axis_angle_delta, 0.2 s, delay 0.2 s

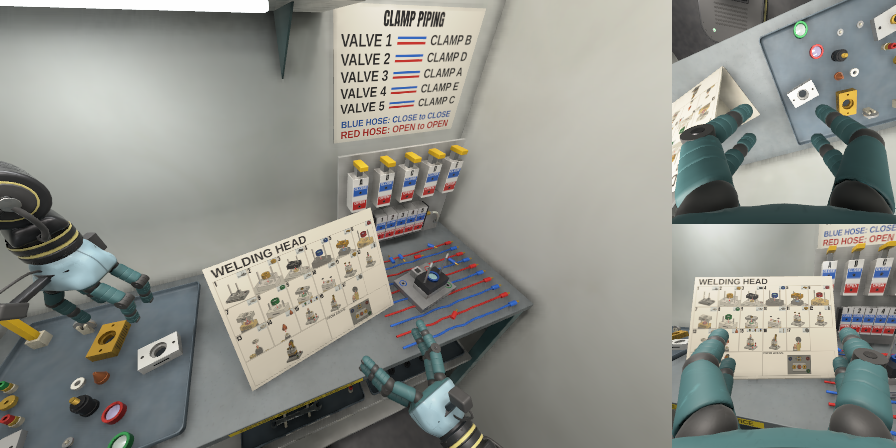R 356 -64 1012, 76 64 7, 64 -77 0, 112, tips 19 -66 131, 19 66 131, -19 66 131, -19 -66 131. L 299 421 1119, 0 -1 -100, -16 99 -1, 65, tips 19 41 131, 19 -40 131, -19 -40 131, -19 40 131. Base. Camera 135 15 1477, 77 12 -62, 16 -99 0

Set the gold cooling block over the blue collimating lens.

right position: 0.0 0.0 0.0; rotation: 0.62 0.07 -0.78 0.1; thumb: 0.0 0.0 0.0; index: 0.0 0.0 0.0; middle: 0.0 0.0 0.0; ring: 0.0 0.0 0.0
left position: 0.7 8.4 -4.9; rotation: 0.07 -0.04 1.00 6.1; gripper: 6.5; thumb: 0.0 0.0 0.0; middle: 0.0 0.0 0.0; ring: 0.0 0.0 0.0
base: 0.0 0.0 0.0
